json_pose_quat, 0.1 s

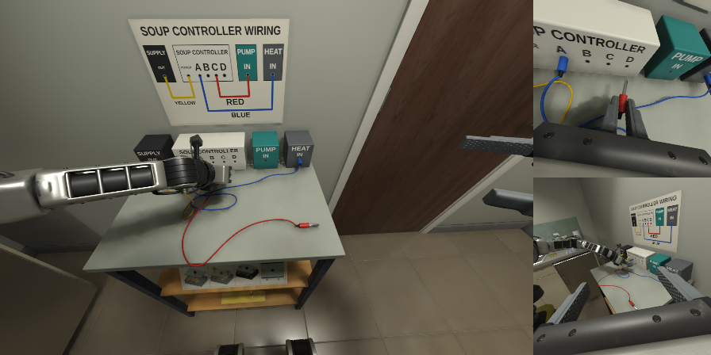R 288 -312 1146, 47 87 -14, 88 -48 3, 110. L 546 109 909, 69 -24 -68, -23 -97 11, 13. Base. Camera 121 -4 1306, 71 -4 -70, -5 -100 0
{"right": {"position": [0.288, -0.312, 1.146], "rotation": [0.327, -0.644, -0.394, -0.569], "gripper": 0.110}, "left": {"position": [0.546, 0.109, 0.909], "rotation": [0.096, 0.914, -0.083, 0.386], "gripper": 0.013}, "base": [0.000, 0.000, 0.000]}

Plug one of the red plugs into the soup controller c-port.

{"left": {"position": [0.566, 0.124, 0.901], "rotation": [0.071, 0.918, -0.013, 0.389], "gripper": 0.000}}
